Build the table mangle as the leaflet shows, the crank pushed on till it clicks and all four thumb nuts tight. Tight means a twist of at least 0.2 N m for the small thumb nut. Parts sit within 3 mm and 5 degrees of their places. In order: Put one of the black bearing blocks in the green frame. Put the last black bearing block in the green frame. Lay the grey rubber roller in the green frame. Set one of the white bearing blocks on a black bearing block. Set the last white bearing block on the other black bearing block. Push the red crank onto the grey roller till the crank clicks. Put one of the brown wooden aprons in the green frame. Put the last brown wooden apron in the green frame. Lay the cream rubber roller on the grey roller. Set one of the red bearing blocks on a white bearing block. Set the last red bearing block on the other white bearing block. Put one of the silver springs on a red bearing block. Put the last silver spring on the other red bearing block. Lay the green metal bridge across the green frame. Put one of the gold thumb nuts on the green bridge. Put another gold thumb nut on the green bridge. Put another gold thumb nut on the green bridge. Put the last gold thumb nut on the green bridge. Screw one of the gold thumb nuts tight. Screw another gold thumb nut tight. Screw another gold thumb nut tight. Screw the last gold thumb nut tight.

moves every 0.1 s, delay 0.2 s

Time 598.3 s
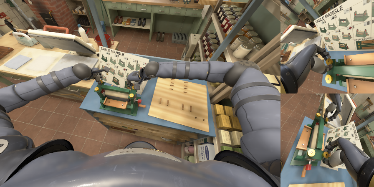C559 R487630343500600500416500554021t515528625i524563626m506565625r490540566l479539559e584565310 L431630356500600500521500402019t515471624i524437625m507438625r490460565l479461559e372574282

Rt501510497m500494498 Li499509497r500500497l501500498
R501500499500508500500t501511497i499496498r500500497l501500497e500508498 L500500499500509500500m500508497r500500497l500500498
R500500499500526499500i499495499m500494498r500500497 L500500499500527499500l500500498
R500500499500540499500t501511497r500500497l501500498 L500500499499539499500r500500497l500500498
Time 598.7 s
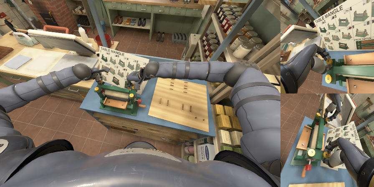C559 R487630343500600500419500558018t516530624i524563625m506563625r490540563l479539557e584567309 L431630356500600500516500401017t515470624i524438625m506439625r491460561l479461555e371573281

R500499500501541500500t501512497i499493498m499492497r500500497l500500498 L500500498500540499500
R500499500501537500500t501514496r500500497l500500498 L500500498500537499500i498510497r500499497l500499498
R500500499500535500500t501515496i499493498m500491497l500500498 L500500499500535500500e497488500
R501500499500535500500t501516496i499493498r500501497l500501498 L500500499500535500500
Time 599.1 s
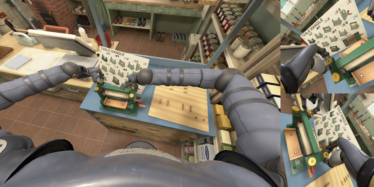C559 R487630343500600500458500591018t515530624i524562625m506563625r490540560l479540555e579573309 L431630356500600499465499406017t516470624i524437625m506438625r491460559l479461553e368568276

R501499499500534499500l500501498e470509503 L500500499500534499500t500485496r499499499l500499499
R500500500500534499500t502516495m499490496 L500500499500534499500
R500500500500537499500 L500500499500538500500
R501500499500542499500r500501499l500501499e461511498 L500500499500542500500r500498499l500499499
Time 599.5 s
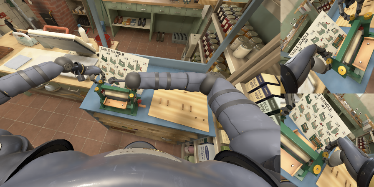C559 R487630343500600500516500599017t515530624i524562625m507563626r490541557l479541552e564581310 L431630356500600500419500441017t516470624i524437625m506438625r490459557l478459552e368565279

R500500499500537499500e466504499 L500500499500538499500
R500499499500520499500 L500500499500521499500
Rr499502499
hold
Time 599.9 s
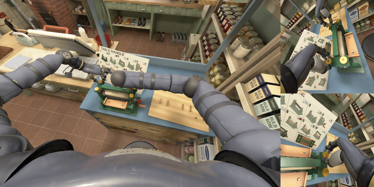C559 R487630342500600499561500579017t516530624i524562625m506563625r490541556l478542551e551583309 L431630356501600500401501487017t516470624i524437625m506438625r490457556l478458551e373569285

hold
R500499499500495500500t500509498i499495499m500494498 L500499499500495500500t500491497i499506498m500504498
R500498499500488500500t500502500i500499500m500499500r500499500 L500498499500489500500t500498500i500501500m500501500
R501498499500475500500t500499500i500501500m500501500 L500498499500476500500t500501500i500499500m500499500
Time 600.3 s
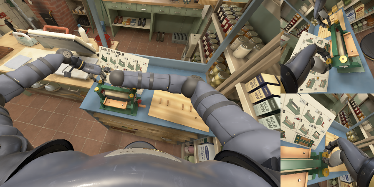C559 R487630343500600499559500581017t516530624i524562625m506563625r490543556l478542551e551583309 L431630356501600500401501484017t515470624i524437625m506438625r490457556l478458551e373569285

R501498499500464501500t500498500i500502500m500503500e534487504 L500499499500464501500t501502500i500497500m500498500
R500499499500462501500t500497499i500503499m500504499 L500499499500462501500t501503500i500496500m500497500
R500499499500464500500t499494500i500506500m500507500r500500502l500499501 L500499499500464500500t501506500i500494500m500493500r500501501l500501501
R500500500500465500500t499494500i499508500m500506500r500500504l500500503e532485500 L500500500500465500500i500494500m500492499r500501502
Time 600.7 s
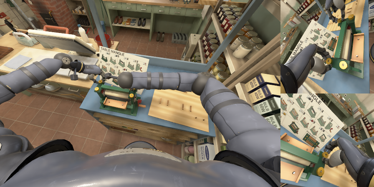C559 R487630343500600500517500599023t516528624i524565625m506566626r490542556l478542551e563579311 L430630356499600499419499442023t515472624i524434625m506434626r490457556l478458551e368565279

R500500500500464501500i499506500r500499503l500499503 L501500500500465500500t500504500r500502506l501502505e498508492
R501500500500463501500i500502500r500499506l501498506 L501500500500464500500m500498500r500501504l501501504e502521493
R501500500499463501500 L501500500501462500500l501501506e507529496
R501500500499461501500l500500503 L500499500501460500500r500502503l500501504
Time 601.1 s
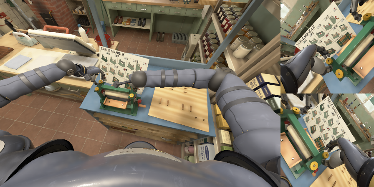C559 R487629343501600500469500595035t516522624i524572625m506572626r490541559l478541554e574574311 L431630355500600499453499411035t515477624i524428625m506427625r490459560l478460554e367566276

R501501500500459500500r500500502l500500502e515476501 L500501500500459500500t500501500r500502503l500501504
R500501501500466501500r500500502 L500501501500465501500r500501503l500500502
R500500502500483501500 L500501501500481501500r500500502
R500500501500495501500r500500502 Li499500500
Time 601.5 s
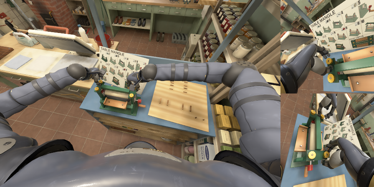C559 R487630342501600500418501557035t516522624i524572625m506572626r490541564l478539559e583564310 L431630356501600500516500401035t515478624i524428625m506428625r490461564l478461559e372579278

Lr500499501
Lr500499501
hold
Rt499503500i500497500m500497500 Lt500498500i500503500m500503500
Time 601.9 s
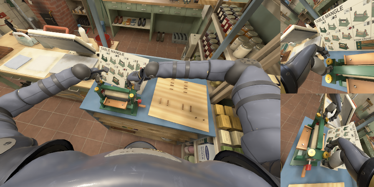C559 R487630343500600500416500554035t516522624i524572625m506572626r490540566l478539559e584564310 L431630356500600500521500402036t515478624i523428625m506428625r490460565l478461559e373580279

Rt499505500i500495500m500494500 Lt500496500i500505500m500505500
Lt500496500i500505500m500505500
Rt500505500i499495500m500494500 Lt500496500i500505500m500505500
Rt500504500i500495500m500494500 Lt500497500i500505500m500505500
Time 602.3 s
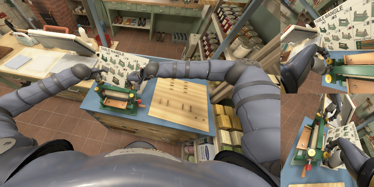C559 R487630343500600500416500554027t515526624i524567625m506567626r490540566l478539559e583564310 L431630356500600500521500402028t515475624i523432625m506432626r490460566l478461559e373580279

Rt500504500i500495500m500494500 Lt500497500i500505500m500506500
Rt500504500i500495500m500499499 Lt500497500i500501500m500506500
Rt500499500i500495500 Lt500496500m500506499
R501500500500501500500t500502499i499499499m500497498 L501500499500501500500t500499500i500503499m500502499
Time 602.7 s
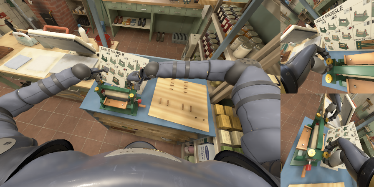C559 R487630343500600500416500554020t515528625i524562626m506563626r490540566l478539559e584564310 L431630356500600500521500402021t515472624i524436626m506438626r490460566l478461559e373580279

R501500499499515499500t501509498i499497499m500493498r500500498l501500499 L501500499500515500500t500493498i500507498m500504498r500500499l501500499
R501501499499534499500t501514496i499495498m500491498r500500497l501500497 L501501499499534500500t500491497m500505497r500500497l501500497
R501500500500542500500i499493498m500491497 L501501499499542500500t501490497i499507498
R501499500501541500500t501514496i499492498m500490497r500500497 L501500498500541499500t501489497i498507498m500506497r500500497e489480491
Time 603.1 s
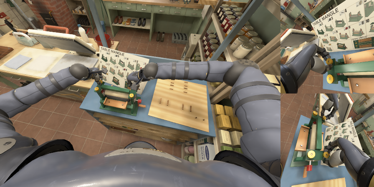C559 R487630342501600499432501573018t515530624i524562625m506564626r490540565l479539558e582567310 L431630356500600499496499400018t515471624i524437625m506439625r490460565l479461558e370576276

R500500500501539500500t501515495i498492497m499489496r500500497l501501498 L500500498500538499500t501488497i498508498m499507498r500500497l500500498
R500500500501538500500t501516495i498492497l501501498 L500500499500537499500t501487496i498510497m499508497l500500498
R501499499500537499500r500500497l500501498 L500500499500537499500t501486496m500508497r500500497l500500498
R501500499500536499500t501517495l500500498 L500500499500536500500r500500497l500499498
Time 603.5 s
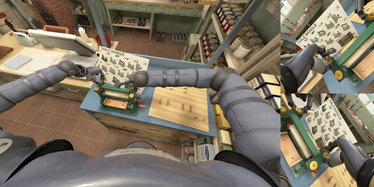C559 R486630343499600500485500599017t515530624i524561625m506563626r490540561l479540555e572575310 L431630356500600499441499420017t516470624i524437625m506439625r490460561l479460555e368570275

R501500499500538499500r500501497l500500498e465512500 L500500499500539500500l500499498
R501499499500542499500 L500500498500544499500
R501500499500540499500r500501497l500501498e463505499 L500500498500541499500r499499498l500499498
R501500498500523499500 L500499498500523500500
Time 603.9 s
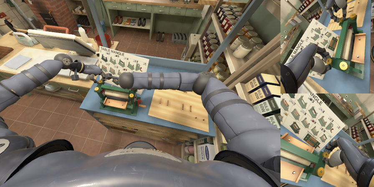C559 R487630343499600500536500593017t516530624i524561625m506562626r490541559l479540553e561580311 L431630356500600500409500459017t516470624i524437625m506439625r491460558l479460553e370571279

R501499498 L500499498500507500500
Rr499501499l500501499 Lr500498499l500499499
R501499498500500500500
hold
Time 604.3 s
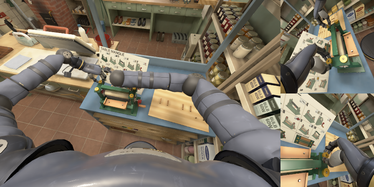C559 R487630343500600500561500579017t516530624i524561625m506562626r490542556l478541551e551581310 L431630356501600500401501488017t516470624i524437625m507439625r490459556l478458551e374574284

R501499498500498500500t500511497i499495499m500494498r500501500 L500499498499498500500t500491497i499507498m500505498
R501498498500494500500t500503500i500499500m500498500r501500500 L500499498499494501500t500498500i500502500m500501500r500501500
R501498498500486500500t500499500i500501500m500501500 L500498498500486501500t500501500i500499500m500499500
R500498499500472500500t500498500i500502500m500502500r500499500 L500498498500473501500t500502500i500497500m500498500
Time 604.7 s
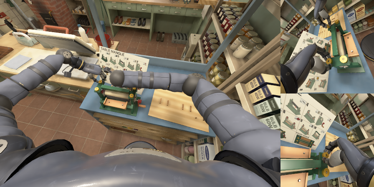C559 R487630343500600500559500581018t516529624i524562626m506563626r490542556l478542551e552581310 L431630356501600499401500484018t515470624i524436626m507438625r490458556l478458551e374574284

R500498499500461500500t499497499i500503499m500504499e535485504 L500499499500462500500t501503500i500496500m500497500
R501499499500459501500t499495500i500505500m500507500r500499501l500499501 L500499499500459500500t501505500i500494500m500494499r500500501l500501501
R501500499499461501500t499493500i500508500m500508500r500499504 L501499499500461500500t500506500i500494500m500491499r500501502l500500503
R500500500500461501500t499495500m500505500l501498505e534486499 L502500499500462500500r500501506l500501504e497506488
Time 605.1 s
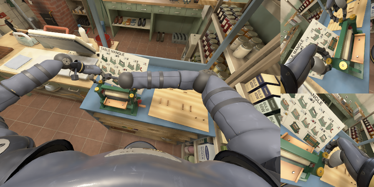C559 R487630343500600500513500599025t516526624i524566625m506567626r490541556l478542551e564576312 L430630356500600499421499439026t515474624i524432626m507433626r490459556l478458551e369571277

R500499500500460501500t499498500i500504500r500499507l500499504 L501500500501462500500m500497500r500501504l501502506e503522490
R500499500500459501500i500501500l501499506 L501500501501460500500r500500503e509532493
R500500499500458501500r500500504 L500499501500459500500r500499504l500501502
R501500499500458501500r500500502l501499504 L500500500500458501500r500500504l500500502
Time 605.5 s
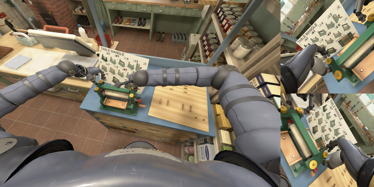C559 R487630343501600499455501589035t515522624i524572625m506572626r490540563l478540556e578570311 L431630356501600499469500405036t515478624i524428626m507427625r490460561l478460557e369578273

R501500500500461501500r500500502l500500502e510474502 L501501500500461501500r500499503
R500499502500476501500l500500501 L501501500500476501500r500500502
R500499502500491501500 L500500500500492501500
R499500499500498501500 Ll501501501
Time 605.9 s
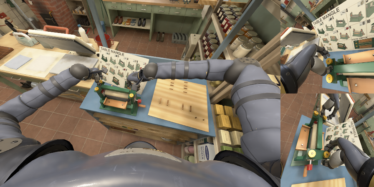C559 R487630343501600500417501556035t515522624i524572625m506572626r490540566l479539559e582561311 L431630356501600500520500402036t515478624i524428626m507428625r490459565l478460559e375587276

L500500499
hold
Rt500504500i500496500m500495500 Lt500497501i500505500m500504500
Rt500505500i500495500m500494500 Lt500496501i500506500m500505500
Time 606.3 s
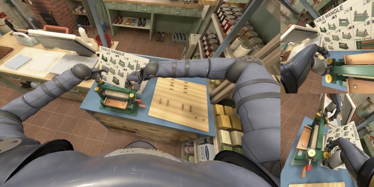C559 R487630343500600500416500554035t515522624i524572625m506572626r490540566l479539559e583561311 L431630356500600500521500402036t515478624i524428626m507428625r490460566l479461560e376587277

Rt500505500i500495500m500494500 Li500506500
Rt500504500i500495500m500494499 Lt500495500i500506500m500505500
Rt500504500i500495500m500494500 Lt500494500i500506500m500505500
Rt500504500i500495500m501494500 Lt500494500i500506500m500505500
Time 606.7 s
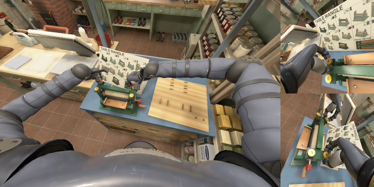C559 R487630343500600500416500554024t515527624i524566625m506565626r490540566l479539559e583561311 L431630356500600500521500402026t515474625i524435626m507433625r490460566l479461560e376587277

Rt500504500i500494500m501500500 Lt500495499i499501499m500505500
Rt500499500i500494500 Lt500500499m500505500
Rt500505499i499498499m500495498 Lt501492498i499506498m499502499l500500499
Rt500511497i499496498m499491497r500501498l500500498 Lt501486496i499510498m499504497r500500497l500500497
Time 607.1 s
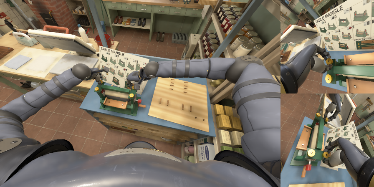C559 R487630343500600500416500554020t515528625i524562626m507564626r490540566l479539559e583561311 L431630356500600500521500402020t515471625i524436626m507437626r490460566l479461560e376587277

R501500499500503500500t501515496i498495498m499490497r500500497 L501500499500503500500t501485496i499510498m499504497l501500497
R501500499500519499500t501513496m499492497l501500497e498514498 L501500499500519500500
R501500500500536499500i499495498r500500497 L500500499500536500500r500500497l501499497
R501500500501542500500i499494498m500491497r500500497l501501498 L500500499499543499500m500505498
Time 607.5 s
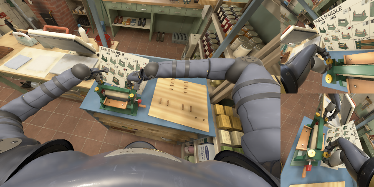C559 R487630342500600499423501564017t515530624i523562626m506563626r490540564l479539557e582564310 L431630356500600500509500400018t514470624i524437626m506438625r490460563l479461557e374585275

R501500500501542500500t501514496i499492497m500490496l500500498e477517503 L500501499499542499500t502485496i498510497r500500497
R501500500500541500500t501516495i499491497m500489495r500500497l500500498 L500500499500540499500t502483495i498512496m500507497r500500497l500500498
R501499500500540500500l500500498 L500500499501540499500l500500498
R501499499500539499500t500515496i499493498m499490496r500500497l500501498 L500500500501539500500r499499497l500500498
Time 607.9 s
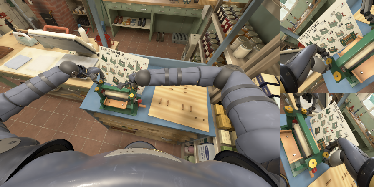C559 R487630343499600499476500597017t516530624i524562625m507563626r491540561l479540555e574572311 L431630356500600499448499414017t514469624i524437626m506438625r491460560l479460554e369577273

R500499499500540499500t500511497i499495498m499492497l500501498e463511502 L500500500500540500500l500499498
R500500499500543499500t500512497m499491497r499501498l500501498 L500500500500544499500
R501500499500545499500t500515496i498493498m499490497e459508499 L500500500500545499500
R501499499500530499500t500517495i498492498m499489496l500501499 L501500499500530499500r500499499l500499499
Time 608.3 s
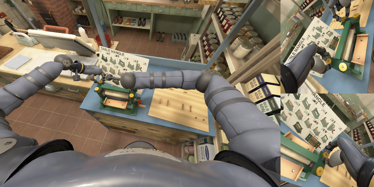C559 R487630343499600500538501592017t516530624i524562625m506563626r490540558l479541552e558579311 L431630356500600500408500461017t515469624i525437626m506438624r490459557l479459552e372578279

Rr500501499 L501500499500512500500
R501499498500502500500t500514496i499494498m500491496 L501499499
R501499498500500500500t500512496r500501499
Rt500514496r500502499
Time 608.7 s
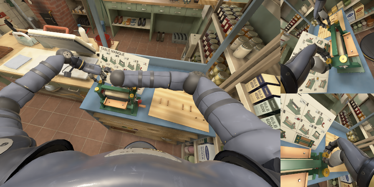C559 R487630343500600500562500579017t516530624i524561625m506563626r490541557l478542551e551580311 L431630356501600500401501488017t515469624i525437626m506438624r490458556l478458551e376580284

Rt500516495i499492498m500490496
Rt500517495
L500499498
Ri498492497
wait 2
R501499499500495500500t500509498i499496499m499494498 L500498499500495500500t501490497i498507498m500503499
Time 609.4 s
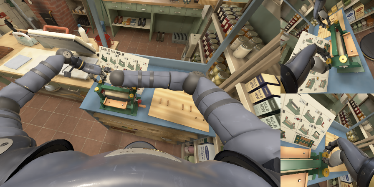C559 R487630343500600500562500579017t516530624i524561625m507563626r490543556l478542551e551580311 L431630355501600499401501488017t515469624i525437626m506438624r490458556l478458551e376580284

R501498499500487500500t500501500i500499500m500499500 L500498499500488500500t500499500i500501500m500501500
R501498499500473500500t500499500i500501500m500502500 L500498498500474501500t500501500i500499500m500499500
R500498499500460500500t499498500i500502500m501503500e536484504 L500498499500460501500t501503500i500498500m500498500
R501498498500456501500t499497500i500504500m500504500 L501498499501457500500t501504500i500497500m500497500
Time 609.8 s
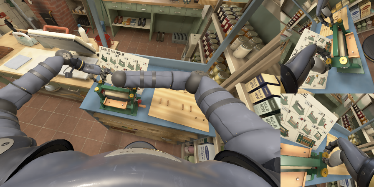C559 R487630343500600500543500590020t517528625i524562626m506563626r490543556l478542551e556578312 L431630355500600499406500467019t513470624i525436626m506436625r490458556l478458551e373578280

R501499499500458501500t499494500i500508500m500508500r500499502l500499501 L501499499501459500500t501507500i500492500m500493500r500501502l500501501
R500500500500459500500t499494499i500509499m500507499r500498504l501498503e535485498 L501500499500460500500i499492499m500492499r500501504l500501503e499511487
R500500500499457500500m500505499r500497505l501498506 L502500500500458500500i499495499m500493500l500501503e509532488
R500499500499455501500t499499500i500502500r500499506l500500504 L501500500500456500500m501498500r500501506l501501505e518541493
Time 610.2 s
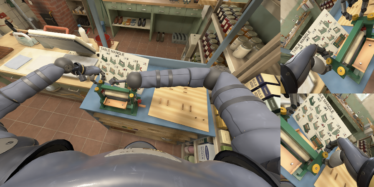C559 R487630343501600500481500598032t516523625i524570625m507571626r490542558l478541552e572571312 L431629356500600499444499417032t515477624i525429626m506430625r490459558l478459552e369577273

R500500500500456501500r500499504l500499502 L500500501500456500500
R501501500500458501500r500500504l500500502e515476500 L500501500500457501500r500500504l500500503
R501501500500466502500e508474502 L500501500500466501500m500501500r500500502l500500502
R500499502500483502500r500500502l500500502 L500501500500483501500r500500502l500500502
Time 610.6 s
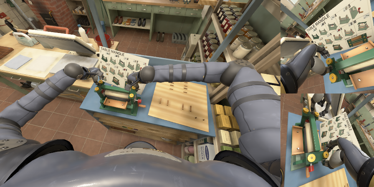C559 R487630342502600499425502566036t515522625i524572625m507572625r490540564l479539557e581562311 L431630356501600500506500400036t515478624i524428625m507427625r490460564l479460557e377593272

Rl500500502 Li500501500
Rr500500501
Ll500501501
L501500500
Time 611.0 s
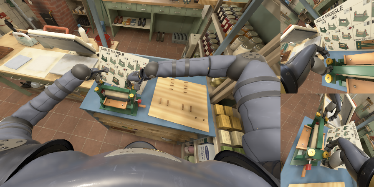C559 R487630343500600500416500554035t515522625i524572625m507572625r490540565l478539559e582559311 L431630355500600500521500402035t515478624i524428625m506428625r490460566l478460559e380596273

Rt500504500i500496500m500496500 Lt500497500i500503500m500503500
Rt500506500i500495500m500495500 Lt500495500i500504500m500504500
Ri500495500m500495500 Li500504500m500504500l501500500
Rt500505500i500495500m500495500 Lt500495500i500505500m500504500
